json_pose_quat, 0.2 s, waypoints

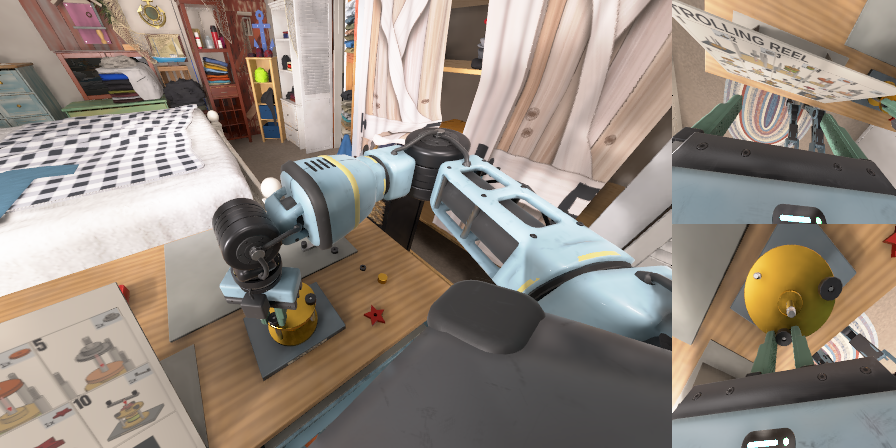R 422 -94 106, 1 1 -100, -69 -72 -1, 21. L 436 283 338, 0 0 -100, 0 -100 0, 110. Base. Head -38 39. Camera 182 -53 501, 61 -48 -63, -62 -79 0
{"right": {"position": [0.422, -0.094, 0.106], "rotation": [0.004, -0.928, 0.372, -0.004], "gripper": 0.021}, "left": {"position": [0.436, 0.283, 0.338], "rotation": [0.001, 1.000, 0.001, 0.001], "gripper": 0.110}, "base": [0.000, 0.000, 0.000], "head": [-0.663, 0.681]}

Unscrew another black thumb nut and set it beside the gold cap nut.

{"right": {"position": [0.421, -0.094, 0.106], "rotation": [0.004, -0.991, 0.135, -0.007], "gripper": 0.012}}
